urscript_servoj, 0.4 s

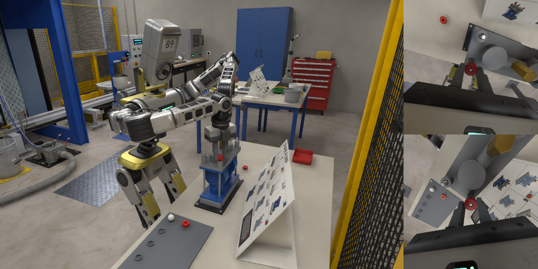R joints 103 29 -88 92 -79 97 -86, 455 -101 247, 0 0 -100, 50 86 0, 28. L joints 134 27 -120 113 -56 71 82, 362 89 246, -1 0 -100, 20 -98 0, 27. Torso joints 383. Base. Camera 877 -859 696, -51 77 -39, 83 55 -1
servoj([1.7906, 0.5069, -1.5431, 1.6130, -1.3722, 1.6965, -1.4927]) # right
rq_move(191) # right
servoj([2.3314, 0.4769, -2.0925, 1.9783, -0.9701, 1.2442, 1.4238]) # left
rq_move(191) # left
set_torso([0.383])
set_base([0.000, 0.000, 0.0000])

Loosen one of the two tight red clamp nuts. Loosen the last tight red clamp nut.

servoj([1.7664, 0.5078, -1.5106, 1.6192, -1.3913, 1.7159, -2.3573]) # right
rq_move(255) # right
servoj([2.4473, 0.4033, -2.2245, 1.9725, -0.8627, 1.1490, 2.1927]) # left
rq_move(255) # left
set_base([0.000, 0.000, 0.0004])
